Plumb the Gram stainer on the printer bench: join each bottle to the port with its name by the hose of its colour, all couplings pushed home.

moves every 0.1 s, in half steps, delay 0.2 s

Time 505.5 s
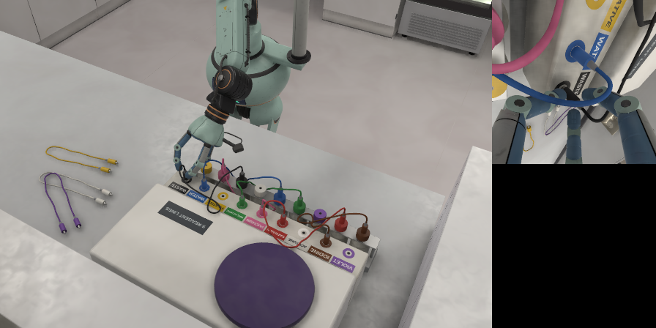C545 R462720465453576455446435446024t500480647i518510647m483510647e492634571

R500500500
Ri494497501m506497501
Ri490494496m510494496
Ri489494496m511494496
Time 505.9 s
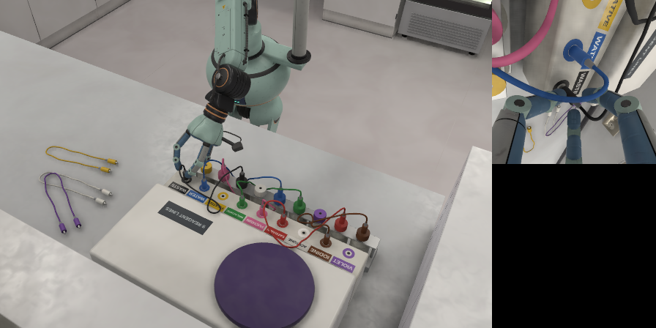C545 R462719465454577455445436446024t500480647i517510647m483510647e491633571

Ri488493494m512493494
Ri489494495m511494494
Ri489495494m512495493
Ri489497494
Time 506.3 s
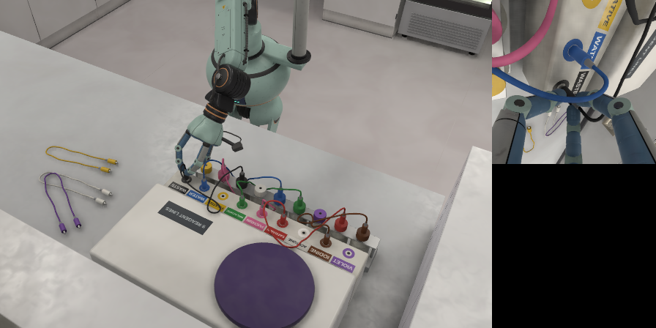C545 R462719465454576455445436446011t500480646i509504645m490504645e491634571

hold
Rm511498494
Ri490499495
hold
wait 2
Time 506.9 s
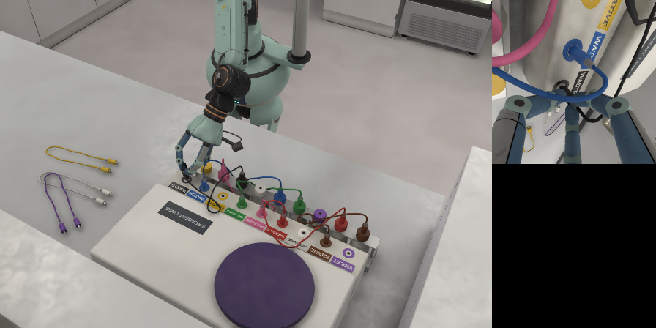C545 R462719465454576455445436446009t500480646i509502644m491503644e491633571

R499504501
hold
R499506501
R499508499
R499510499
R499512501
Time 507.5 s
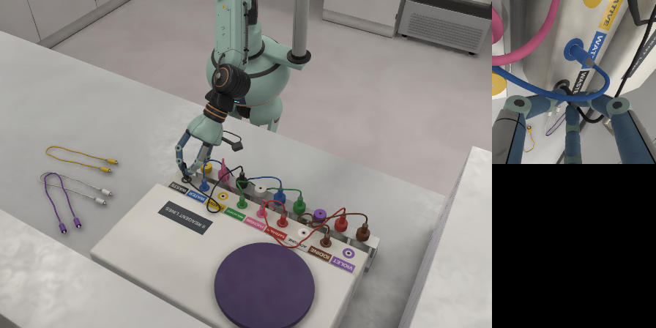C545 R462719465454576455446435446010t500480646i509503644m491503644e491633572

R499514501
R499514499
R499516499
R500518500
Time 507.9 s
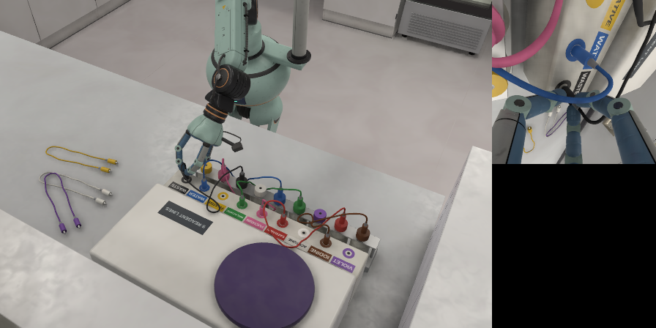C545 R462720465454576455446435447010t500480646i509504644m491505644e491633571

R500516500
R500514500
R500516500
hold
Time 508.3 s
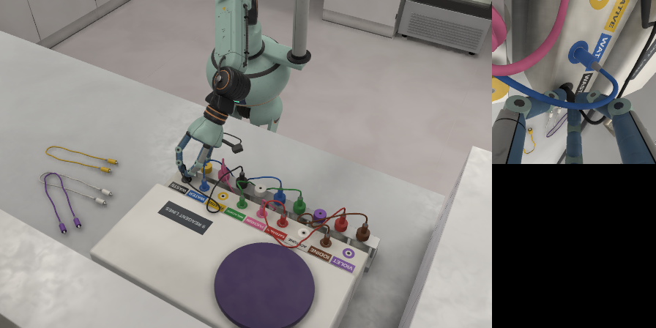C545 R462721465454576455446435447011t500480646i509505644m491505644e491634571

Rm509495495
Ri491495496m509494495
hold
Ri492495496
hold
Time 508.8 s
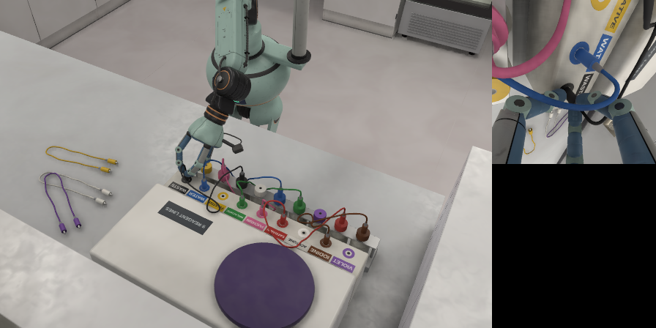C545 R462722466454576454446435447012t500480646i509507644m491507644e491634571

hold
R499508499
R497500497
R497496497
R499492499
R500490500
R501490501
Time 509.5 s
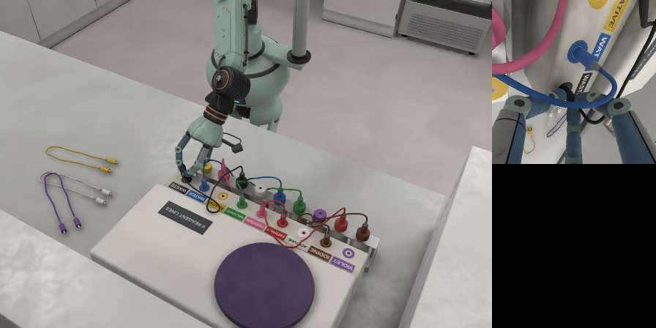C545 R462721465454576455445436446011t500480646i509504644m491505644e491634571

hold
R501494501i491499496
hold
Ri491498496m509498496
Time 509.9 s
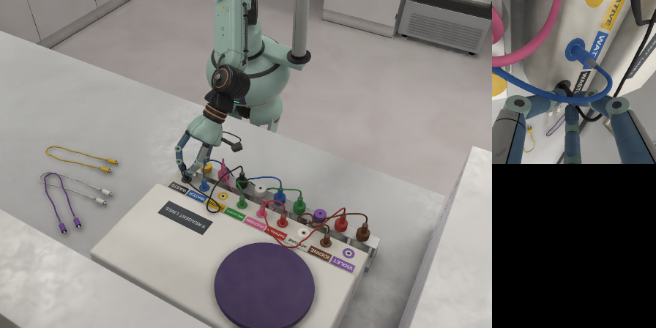C545 R462720465454577455445436446010t500480646i509502644m491502644e491633572

hold
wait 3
R503496503
hold
R503496503
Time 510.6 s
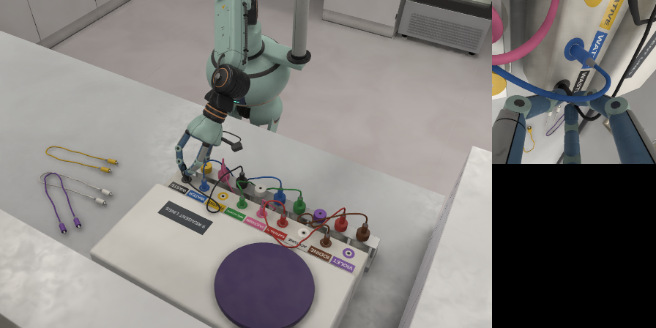C545 R462720465454577455445436446009t500480646i509501645m491501644e491633572

hold
hold
R509488508i509509502m491509502
R516478515i511511502m489511503
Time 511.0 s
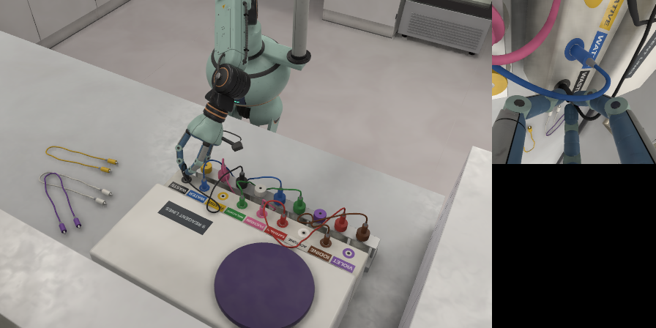C545 R462719465454577455445436446009t500480646i509501645m491501644e491633572

R523460525i512512502m488512503
R526448528i505505501m495504501
R527434526i500500501m500500501
R527432524i498498500m502498500
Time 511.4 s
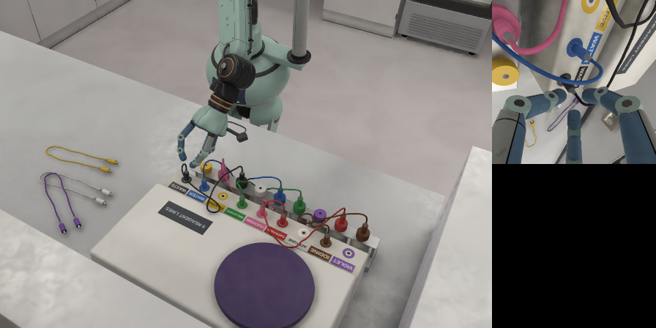C545 R466713469454576455446435447027t500480646i519511646m481512647e493629575

R517452517501506496500
R507478510503512489500
R500484506503516483500
R497480509502520477500
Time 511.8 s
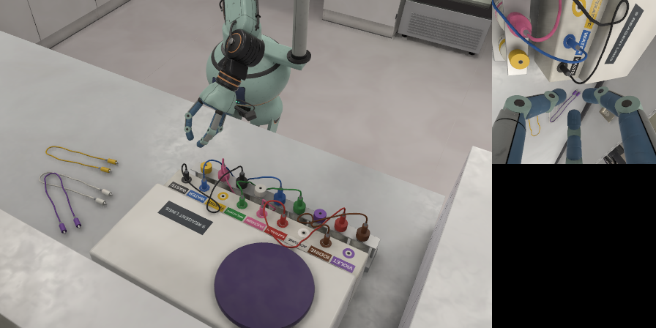C545 R471701474455578456442437448025t500480646i518510647m482511647e495623583

R496480513502522475500
R490482513504522473500
R485482516504522473500
R480484517504522473500
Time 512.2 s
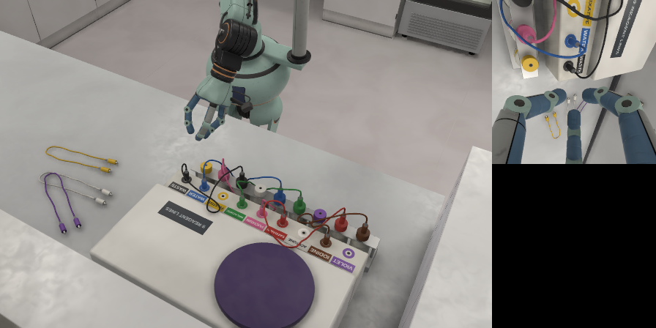C545 R470697476463586464425449457025t500480646i518510647m482510647e493622583

R476484522505522472500
R472486523505522472500
R465488525504522473500
R461490526505520474500
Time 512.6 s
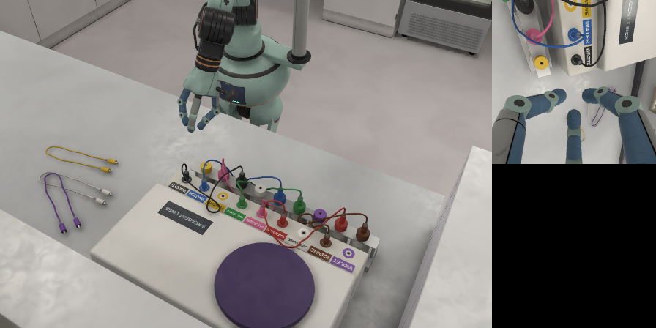C545 R466694481476593472410468470025t500480646i518510647m482510647e489622584

R455494526505520472500
R451498528505520472500
R447500529504520473500
R444506532504520473500
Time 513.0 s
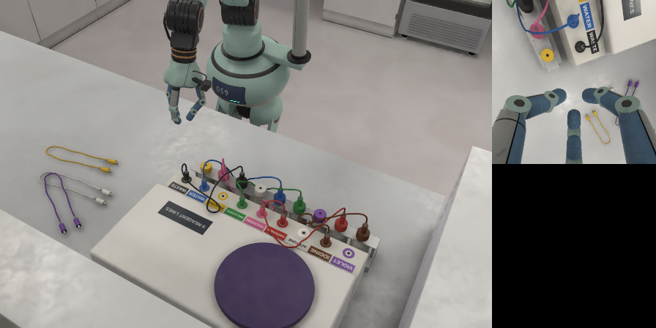C545 R457692487492597478402489484025t500480646i518510647m482510647e482622585

R440514533507520473500
R435520532507522473500
R434526531504522473500
R431532531504522473500
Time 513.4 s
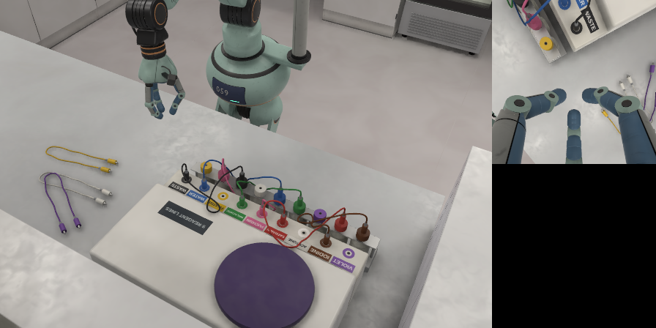C545 R445694494509598482400509499025t500480646i518510647m482510647e474624585

R427540529504522473500
R421546529504522473500
R418552529501520473500
R418558529500520475500
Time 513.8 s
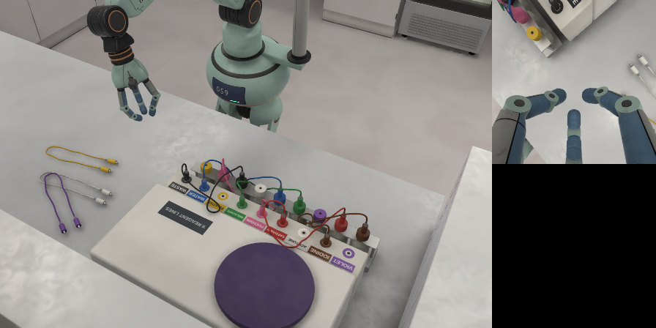C545 R430701500526595481406529516025t500480646i518510647m482510647e462630585

R423560528498520473500
R425564528497520472500
R428570525494520472500
R435574521493518473500
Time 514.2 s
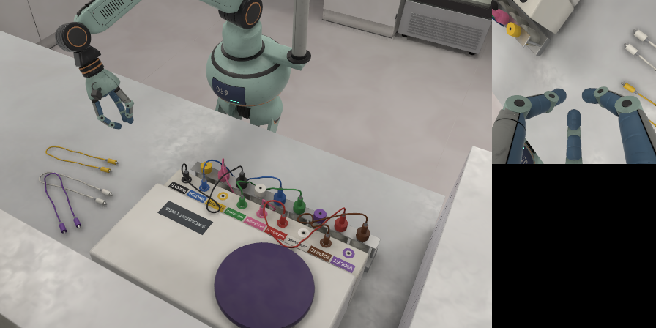C545 R413714507542587476418548530024t500480646i518510647m482510647e447640584

R446584512491514472500
R458590503490510473500
R472590500491506480500
R483584500494504486500
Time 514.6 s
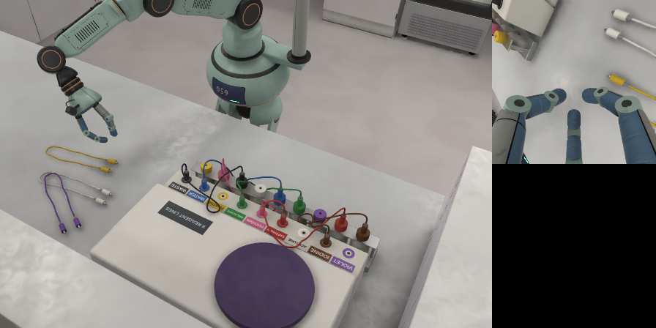C545 R400731510556575465434566536024t500480646i518510647m482510647e432658585

R492564500498504493500
R496542501500502497500
R500520500
R500508500
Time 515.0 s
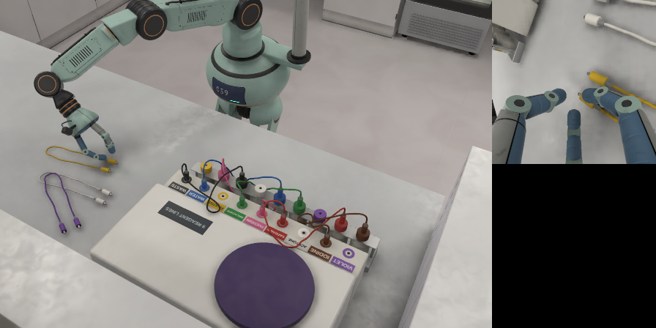C545 R397746510562569462441573536024t500480646i518510647m482510647e425677584

hold
hold
hold
hold
hold
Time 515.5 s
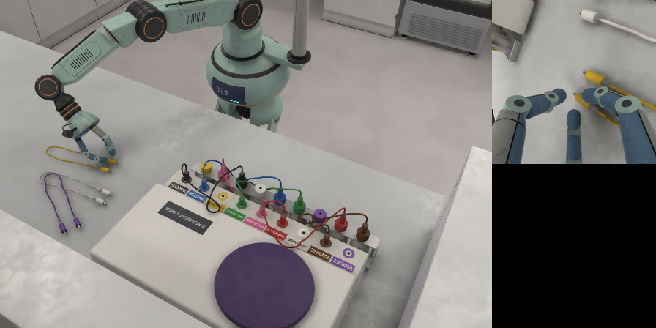C545 R397748510562569461441573535024t500480646i518510647m482510647e424679584

R499502499
hold
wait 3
R503502500
R503506500
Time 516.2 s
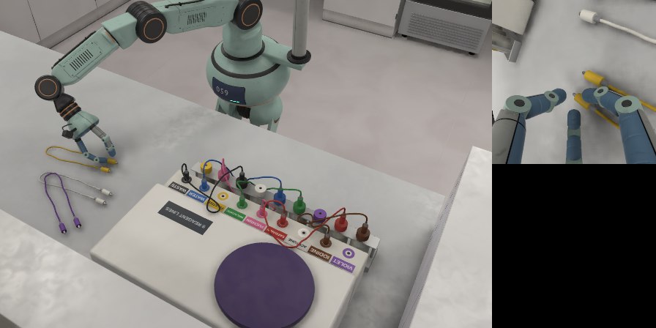C545 R397748510562569461441573535024t500480646i518510647m482510647e424679584

R500510500
R500512500
R499512499
R500510497
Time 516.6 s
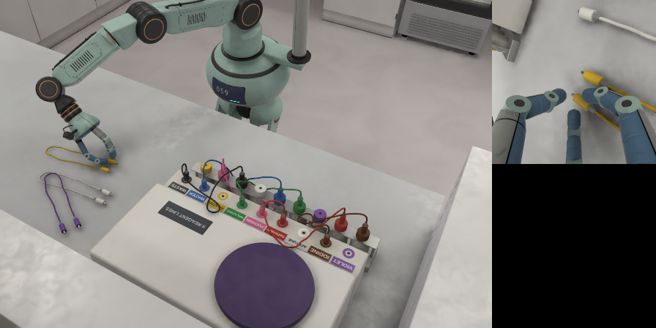C545 R397750510562569461441573535024t500480646i518510647m482510647e424680584

R501510499
R500510500
R500508500
hold
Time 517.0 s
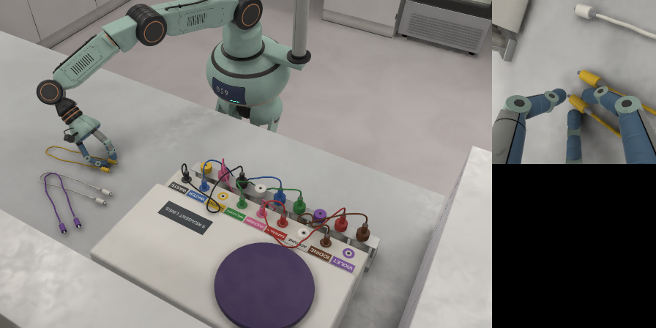C545 R397752509562569462441573535024t500480646i518510647m482510647e424682584

hold
R500502500i494497500m507497500
Rm507498501
Ri495498501m505499501
Ri496499500m504500500
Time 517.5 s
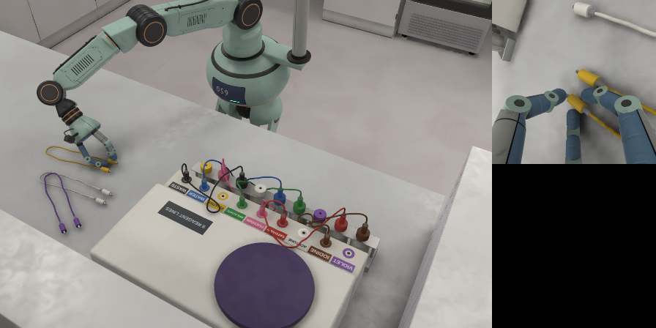C545 R397753510562569461441573535022t500480646i517509646m483508647e424682584

Rm503501500
hold
hold
hold
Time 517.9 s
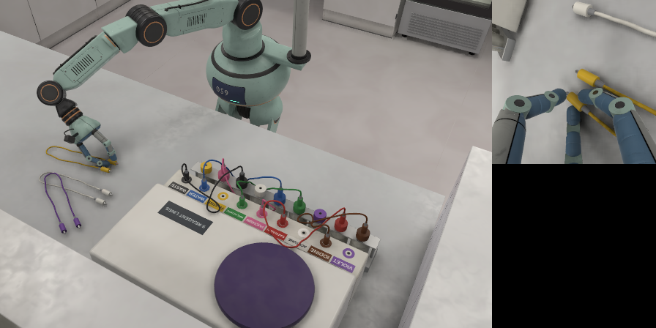C545 R397753510562569461441573535017t500480646i514507648m487507648e424682584

hold
Rt500504500i487494493m513494493
hold
Ri488495494
Ri489498495m512498495
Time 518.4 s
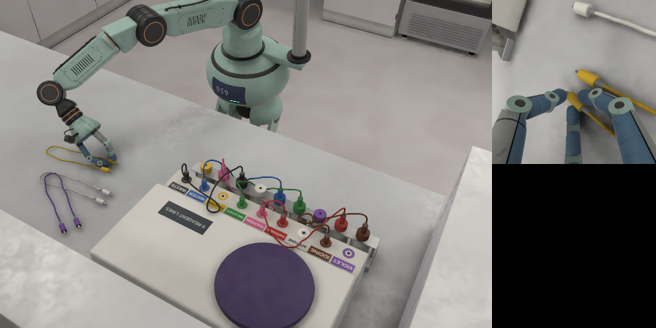C545 R397753510562569462441573536014t500482646i513505647m488505648e424682584

Ri490499496m512500495
hold
hold
hold
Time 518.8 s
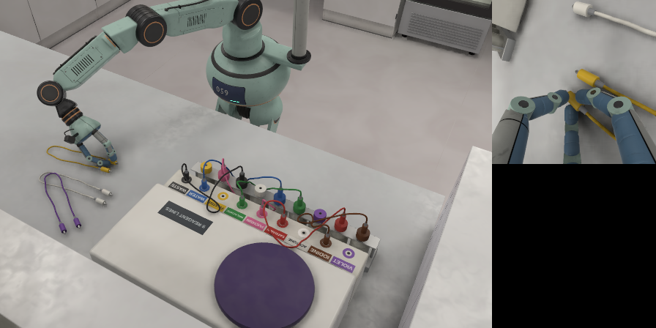C545 R397753510562569461441573535012t500484646i512504646m488503647e424682584

hold
R500496500
R500490500
R499478501
R500466503
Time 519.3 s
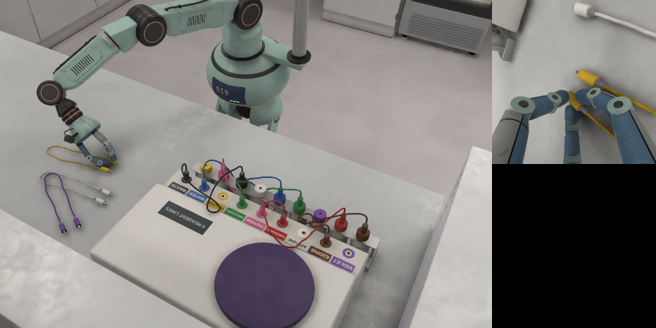C545 R397752510562569461441573535012t500484646i513504646m488503647e424682584

R506444508501498504500
R511422511504498507500
R519412515506500508500
R522416521510500510500
